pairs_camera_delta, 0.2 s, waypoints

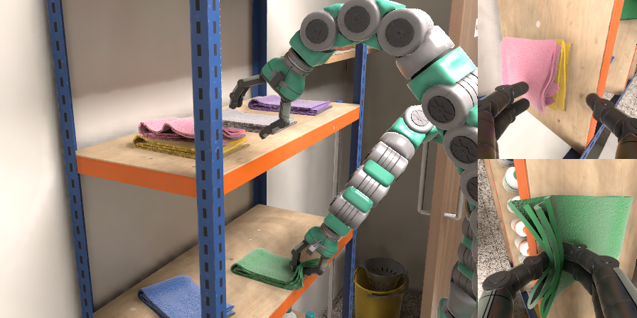R 172 304 1414, -45 73 51, -72 -64 27, 7, tips 0 -15 145, 12 8 147, -12 9 147. L 26 -89 1066, -57 63 54, 65 74 -18, 70, tips 0 44 146, 12 -43 147, -12 -43 146. Camera 1671, -1 -96 -28

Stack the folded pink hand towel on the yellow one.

R: position x=+1 y=+0 z=-1 rotation rx=-0.1 ry=+0.0 rz=-0.2 grip=-7 thumb thumb_x=+0 thumb_y=+31 thumb_z=-19 index index_x=+0 index_y=-27 index_z=-15 middle middle_x=+0 middle_y=-28 middle_z=-16 | L: position x=-1 y=+0 z=+0 rotation rx=+0.0 ry=-0.1 rz=+0.5 grip=-6 thumb thumb_x=+0 thumb_y=-4 thumb_z=+0 index index_x=+0 index_y=+4 index_z=+0 middle middle_x=+0 middle_y=+4 middle_z=+0
